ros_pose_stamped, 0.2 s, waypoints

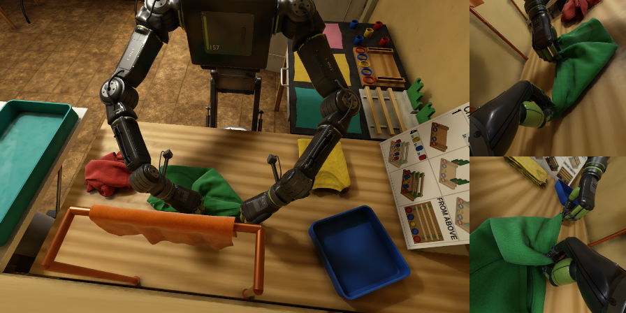R 570 -76 28, 0 0 -100, 15 99 0, 0, tips 17 46 120, 21 61 125, 4 61 124, -13 57 122, -27 59 110. L 589 126 54, -1 0 -100, -42 91 0, 0, tips 16 -46 122, 21 -60 126, 4 -53 124, -13 -50 122, -28 -52 110. Base. Camera 830 92 812, -51 -5 -86, -10 100 0
right_pose: {position: {x: 0.5705, y: -0.0757, z: 0.0285}, orientation: {x: -0.075, y: -0.997, z: 0.000, w: 0.001}}
right_gripper: {position: 0.0000}
right_thumb: {thumb_x: 0.0171, thumb_y: 0.0463, thumb_z: 0.1199}
right_index: {index_x: 0.0214, index_y: 0.0605, index_z: 0.1251}
right_middle: {middle_x: 0.0040, middle_y: 0.0605, middle_z: 0.1242}
right_ring: {ring_x: -0.0127, ring_y: 0.0572, ring_z: 0.1218}
right_little: {little_x: -0.0272, little_y: 0.0591, little_z: 0.1095}
left_pose: {position: {x: 0.5886, y: 0.1264, z: 0.0540}, orientation: {x: 0.217, y: -0.976, z: -0.001, w: 0.003}}
left_gripper: {position: 0.0000}
left_thumb: {thumb_x: 0.0162, thumb_y: -0.0457, thumb_z: 0.1217}
left_index: {index_x: 0.0212, index_y: -0.0595, index_z: 0.1260}
left_middle: {middle_x: 0.0039, middle_y: -0.0527, middle_z: 0.1239}
left_ring: {ring_x: -0.0126, ring_y: -0.0502, ring_z: 0.1220}
left_little: {little_x: -0.0276, little_y: -0.0524, little_z: 0.1096}
base: {forward: 0.0000, left: 0.0000, turn_left: 0.000}

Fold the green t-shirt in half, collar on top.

right_pose: {position: {x: 0.5703, y: -0.0754, z: 0.0312}, orientation: {x: -0.075, y: -0.997, z: 0.000, w: 0.002}}
right_thumb: {thumb_x: 0.0182, thumb_y: 0.0633, thumb_z: 0.1118}
right_index: {index_x: 0.0198, index_y: 0.0445, index_z: 0.1190}
right_middle: {middle_x: 0.0039, middle_y: 0.0537, middle_z: 0.1220}
right_ring: {ring_x: -0.0127, ring_y: 0.0552, ring_z: 0.1218}
right_little: {little_x: -0.0274, little_y: 0.0576, little_z: 0.1095}
left_pose: {position: {x: 0.5887, y: 0.1265, z: 0.0539}, orientation: {x: 0.217, y: -0.976, z: -0.001, w: 0.003}}
left_thumb: {thumb_x: 0.0185, thumb_y: -0.0678, thumb_z: 0.1102}
left_index: {index_x: 0.0195, index_y: -0.0402, index_z: 0.1180}
left_middle: {middle_x: 0.0041, middle_y: -0.0479, middle_z: 0.1214}
left_ring: {ring_x: -0.0126, ring_y: -0.0501, ring_z: 0.1220}
left_little: {little_x: -0.0275, little_y: -0.0528, little_z: 0.1097}
base: {forward: 0.0001, left: 0.0000, turn_left: 0.000}
